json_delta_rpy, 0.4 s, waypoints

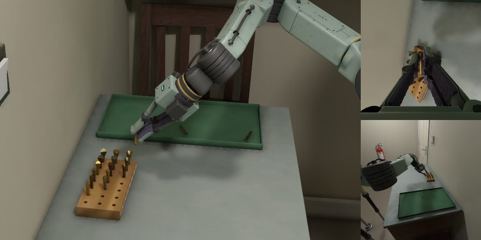R 781 94 104, 68 -5 -73, -72 -22 -65, 7. Base. Camera 635 1270 790, 4 -87 -49, -100 -7 4

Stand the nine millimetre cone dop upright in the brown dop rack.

{"arm": {"position": {"x": 5.8, "y": 52.3, "z": 1.3}, "rotation": {"roll": -19.1, "pitch": -8.7, "yaw": 16.3}, "grip": 0.00}, "base": {"forward": 0.1, "left": 0.0, "turn_left": 0.0}}
